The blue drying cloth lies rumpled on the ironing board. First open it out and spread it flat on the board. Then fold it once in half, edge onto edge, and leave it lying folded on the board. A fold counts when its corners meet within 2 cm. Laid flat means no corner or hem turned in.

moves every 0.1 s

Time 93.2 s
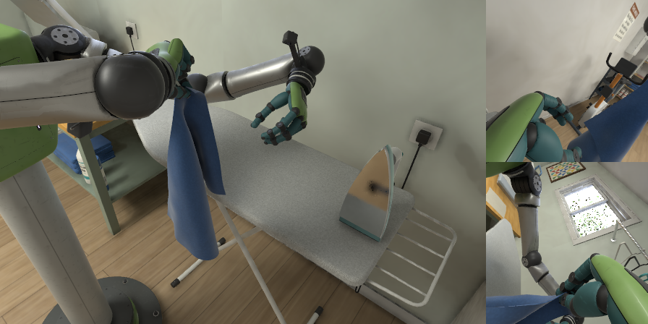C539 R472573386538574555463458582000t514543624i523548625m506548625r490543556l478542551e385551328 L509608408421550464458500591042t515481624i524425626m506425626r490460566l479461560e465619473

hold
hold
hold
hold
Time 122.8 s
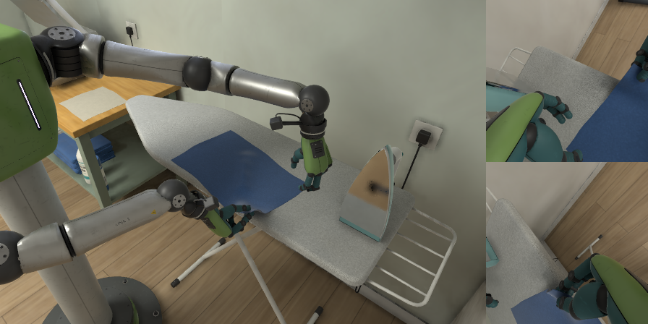C539 R501671405571525566518584448000t515537626i525550626m507552627r490540566l478539560e389635344 L536657425481590540462456581049t515485624i524421625m507421625r490460566l478461560e469606472

Rt502522492i496490496m499490494r500500498l501500498
Rt503532485i494484493m498484490r500500497
Rt504534483i494482492m498483490r500500497l501500497
Rm498483490r500500497
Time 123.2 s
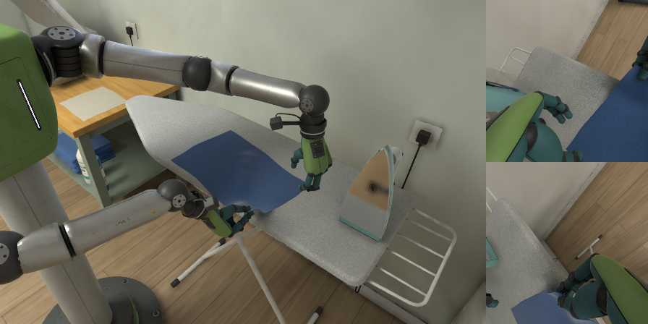C539 R501671405571525566518584448000t514540625i524549625m505552626r490540563l479539557e389635344 L536657425481590540462456581049t515485624i524421625m507421625r490460566l478461560e469606472

Rr500500497l501500497
Rr500500497
Rr500500497l500500498
Rr500501497l500500498
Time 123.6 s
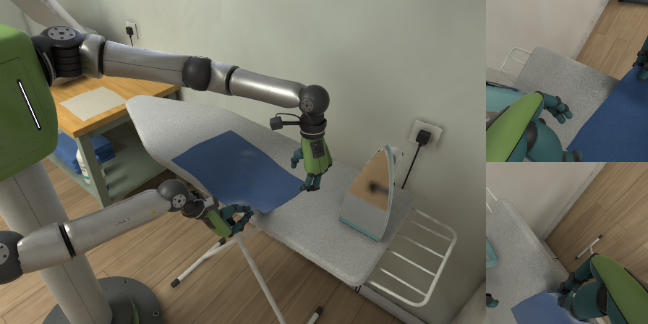C539 R501671405571525566518584448000t514540625i523549625m506552626r490540559l479539554e389635344 L536657425481590540462456581049t515485624i524421625m507421625r490460566l478461560e469606472

R500499500499500500500l500500498
R500495502497500499500r500501498l500501498
R500490506495500498500
R501484510491499495500r499501499l500501499
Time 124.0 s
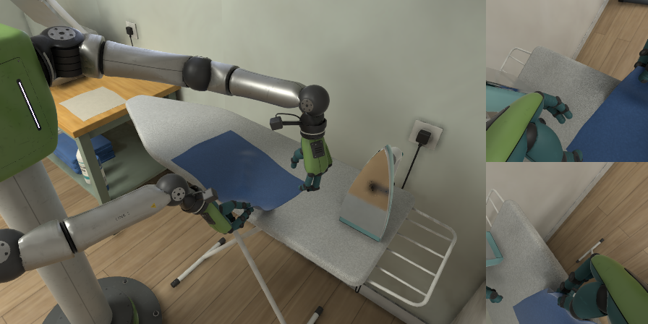C539 R501669407571528565520580443000t514540625i523549625m506552626r490541557l479540552e390634344 L536657425481590540462456581049t515485624i524421625m507421625r490460566l478461560e469606472

R502479512488499494500l500501499
R502476513487499493500r500501499
R501475513486499493500r500502499l500501499e510486506
R501476513487499493500e511485507
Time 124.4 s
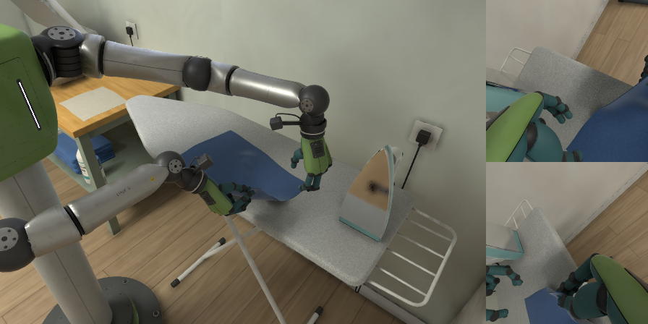C539 R502658412573533560529564429000t514540625i523548625m506551626r490543556l478541551e394629347 L536657425481590540462456581049t515485624i524421625m507421625r490460566l478461560e469606472

R502479512488500494500e509488508
R501485509491500495500e507491507
R500491506495499497500
R500496502498500499500
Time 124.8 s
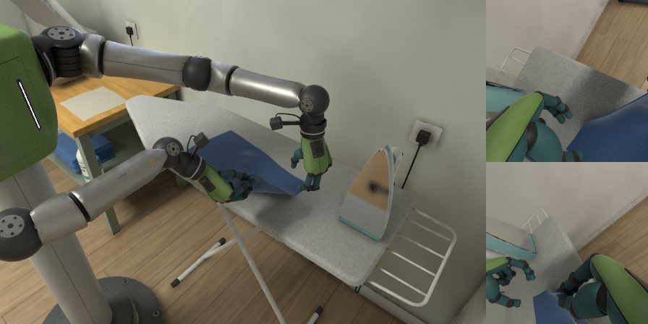C539 R502652415575535557533554423000t514540625i523548625m506551626r490543556l478542551e397625349 L536657425481590540462456581049t515485624i524421625m507421625r490460566l478461560e469606472

hold
hold
hold
hold
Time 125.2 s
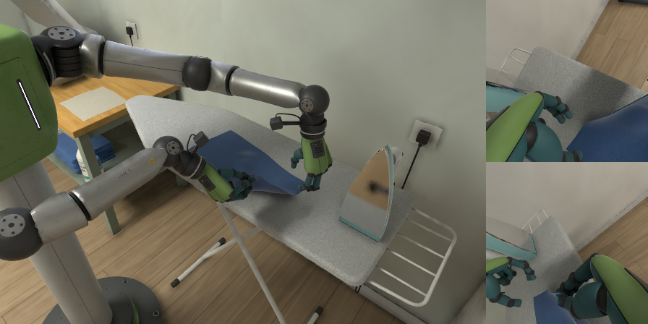C539 R502652415575535556533554423000t514540625i523548625m506551626r490543556l478542551e397625350 L536657425481590540462456581049t515485624i524421625m507421625r490460566l478461560e469606472

hold
hold
hold
hold
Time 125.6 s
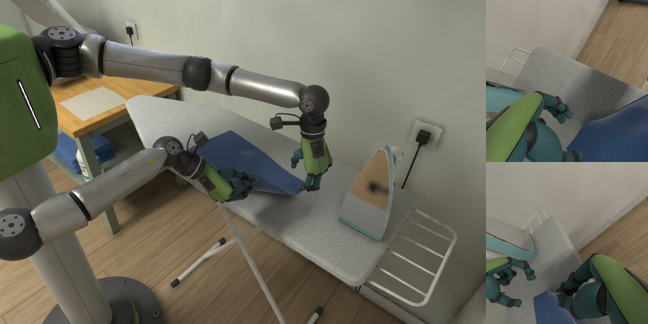C539 R502652415575535556533554423000t514540625i523548625m506551626r490543556l478542551e397625350 L536657425481590540462456581049t515485624i524421625m507421625r490460566l478461560e469606472

L496505497
L491512495501501501500
L486520493502502501500
L482525491503502501500e497510506
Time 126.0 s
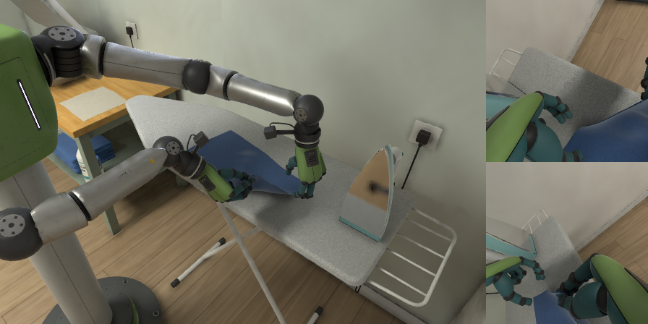C539 R502652415575535556533554423000t514540625i523548625m506551626r490543556l478542551e397625350 L531663423481589542464454581049t515485624i524421625m507421625r490460566l478461560e468608473

L481523496
L482517502502501501500
L484510510
L487503517t500498500i500502500m500502500
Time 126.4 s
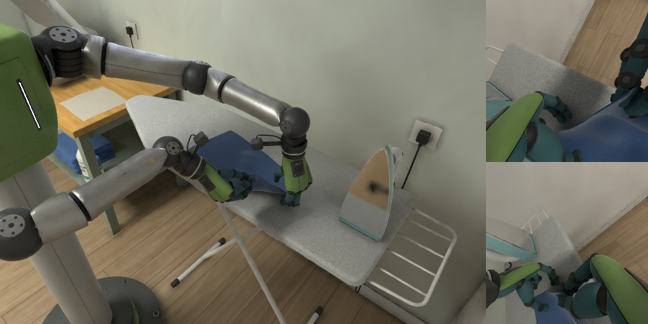C539 R502652415575535556533554423000t514540625i523548625m506551626r490543556l478542551e397625350 L524670425481587545466451580049t515485624i524421625m507421625r490460566l478461560e467612480

L493500520t501495500r500499499
L500501518t500498500
L508501514t500497500i500502500m500502500
L514500514t501491498i499505499m500505499r500500498l501500498
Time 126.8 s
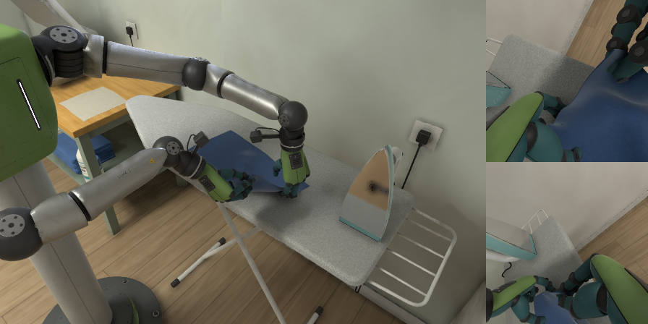C539 R502652415575535556533554423000t514540625i523548625m506551626r490543556l478542551e397625350 L525670432481588544466452581042t515481624i524424625m507424625r490459565l478461560e465612486

L517500513t500497500i500504500m500504500r500500501l501500500
L517501513t500495500i500503500m500503500r500501500l501500500
L515502512499498499500t499502501i500500501r500500501l500500501
L513502511498497499500t500497500i500504500m500504500
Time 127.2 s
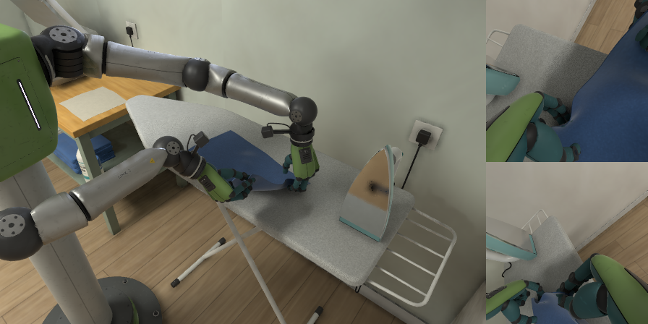C539 R502652415575535556533554423000t514540625i523548625m506551626r490543556l478542551e397625350 L532670438480588543464453580034t515477624i524427626m507428625r490460566l479461559e466612484

L511501509497497499500t500497500i500505500m500504500
L509501507497496498500t500496500i500506500m500504500
L508501507497496498500t500496500i500505500m500504500
L507502507498496498500t500496500i500505500m500504500
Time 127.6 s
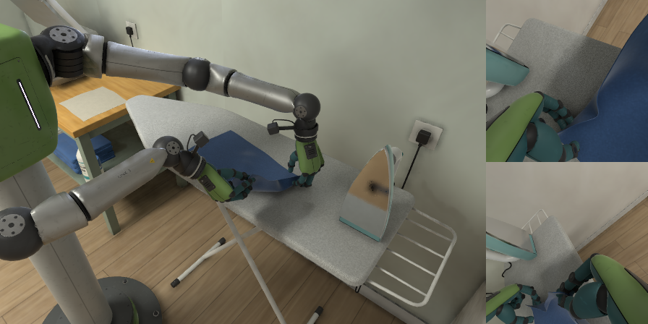C539 R502652415575535556533554423000t514540625i523548625m506551626r490543556l478542551e397625350 L536671441480590538458457580023t515472624i524435625m507433625r490460566l479461560e466612484

L505503504499498499500t500496500i500505500m500504500
L503503502t500496500m500504500
Lt500495499i500503499m500503499l500500499
L501501499t501488496i499507498m499506498r500500497l500500497
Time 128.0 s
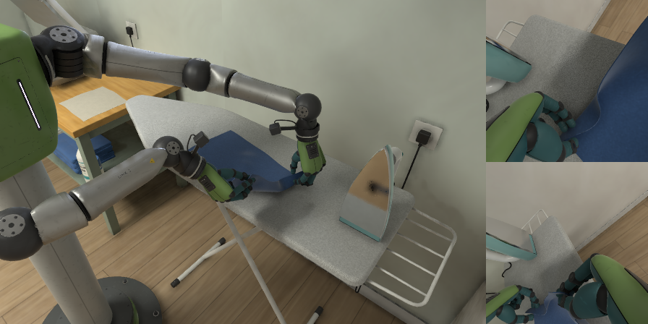C539 R502652415575535556533554423000t514540625i523548625m506551626r490543556l478542551e397625350 L538672442480591537457458580013t516466624i524440625m506438624r490460566l479461559e466612484

Lt499500500i500501500m499500500r499500500l501500500
Lt500497500i500502500m500501500r500500499l501500500
Lt500496499i500502499m500502499r500500497l500499498
Lt500504501i500497500m501500501r500500501l500500501
